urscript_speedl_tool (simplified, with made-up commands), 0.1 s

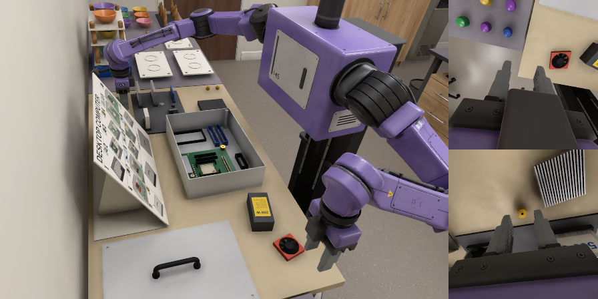R -332 695 1114, 1 100 0, -30 0 96, 36. L 238 570 391, 0 100 0, -33 0 94, 40. Base. Camera 740, 5 62 78, 100 -8 0

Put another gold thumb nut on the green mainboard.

right: speedl(in_tool([0.000, 0.004, 0.060, 0.03, 0.02, 0.00]), a=5)
right: rq_move(158)
left: speedl(in_tool([0.000, 0.000, 0.000, 0.00, 0.00, 0.00]), a=5)
left: rq_move(147)
set_base([0.000, 0.000, 0.00])
